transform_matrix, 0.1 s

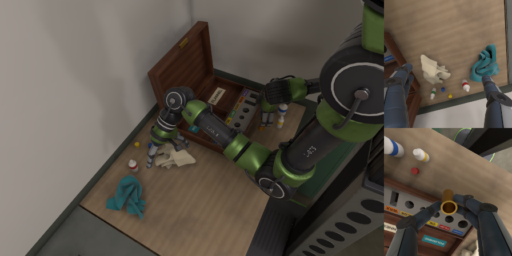R 267 -145 129, -1 0 -100, -50 87 1, 19, tips 0 -19 145, 12 18 146, -12 18 146. L 497 212 199, 0 0 -100, 42 91 0, 126, tips 0 75 145, 12 -74 147, -12 -74 147. Base. Camera 156 592 983, 32 -52 -79, -87 -49 -3
right matrix: -0.868 -0.497 -0.008 0.267 -0.497 0.868 0.002 -0.145 0.006 0.006 -1.000 0.129; gripper: 0.019; thumb: 0.000 -0.019 0.145; index: 0.012 0.018 0.146; middle: -0.012 0.018 0.146
left matrix: -0.908 0.418 -0.003 0.497 0.418 0.908 0.001 0.212 0.003 0.000 -1.000 0.199; gripper: 0.126; thumb: 0.000 0.075 0.145; index: 0.012 -0.074 0.147; middle: -0.012 -0.074 0.147
base: 0.000 0.000 0.000

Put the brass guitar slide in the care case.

right matrix: -0.868 -0.497 -0.002 0.302 -0.497 0.868 -0.005 -0.178 0.004 -0.003 -1.000 0.131; gripper: 0.005; thumb: 0.000 -0.007 0.140; index: 0.012 0.008 0.142; middle: -0.012 0.007 0.143
left matrix: -0.908 0.418 -0.002 0.497 0.418 0.908 0.001 0.212 0.002 0.000 -1.000 0.199
